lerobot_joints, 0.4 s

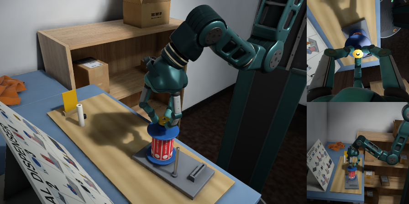R joints 20 5 115 -22 -86 -149, 408 -162 1008, 0 0 -100, -55 83 0, 24, tips 0 -19 152, 17 10 151, -19 11 152. Torso joints 842. Camera 827 84 1344, -72 -48 -51, -57 82 4
{"j1.pos": 19.7, "j2.pos": 4.7, "j3.pos": 115.3, "j4.pos": -22.4, "j5.pos": -86.5, "j6.pos": -148.7, "grip.pos": 16, "thumb_x.pos": 0.0, "thumb_y.pos": -19.4, "thumb_z.pos": 151.6, "index_x.pos": 16.7, "index_y.pos": 9.7, "index_z.pos": 150.7, "middle_x.pos": -18.9, "middle_y.pos": 10.9, "middle_z.pos": 151.7, "t1.pos": 842.0}

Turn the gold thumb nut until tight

{"j1.pos": 15.3, "j2.pos": 13.2, "j3.pos": 103.9, "j4.pos": -43.4, "j5.pos": -111.2, "j6.pos": -107.3, "grip.pos": 6, "thumb_x.pos": 0.0, "thumb_y.pos": -11.3, "thumb_z.pos": 148.6, "index_x.pos": 8.2, "index_y.pos": 4.9, "index_z.pos": 146.9, "middle_x.pos": -9.0, "middle_y.pos": 5.0, "middle_z.pos": 146.7, "t1.pos": 842.1}
